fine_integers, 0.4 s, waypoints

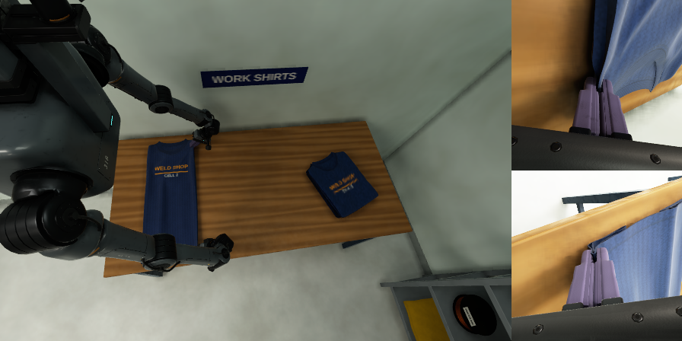R 224 -232 29, -64 0 -77, -77 1 64, 4. L 224 388 28, -64 0 -77, -77 0 64, 5. Base. Camera 383 -415 1271, 14 43 -89, 99 -15 8
22440,-23223,2865,18176,-18298,-6564,362,22406,38768,2758,18170,-18178,-6595,493,0,0,0

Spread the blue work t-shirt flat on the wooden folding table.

22775,-23234,2763,18178,-18198,-6566,0,22722,38752,2644,18170,-18169,-6692,0,9,1,0
